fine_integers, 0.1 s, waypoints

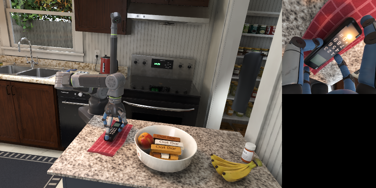R 485 -139 962, 0 0 -100, -79 -61 0, 42, tips 0 -29 146, 89 0 145, 0 29 145, -94 0 144. Camera 1206 -574 1444, -73 60 -32, 62 78 7
48456,-13901,96192,28154,-13871,10,4217,0,-2908,14578,8924,0,14508,-43,2910,14546,-9431,0,14352

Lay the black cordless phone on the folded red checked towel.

48460,-14013,94292,28131,-13803,66,2823,0,-1359,13964,8933,0,14500,-28,835,13648,-9492,0,14328
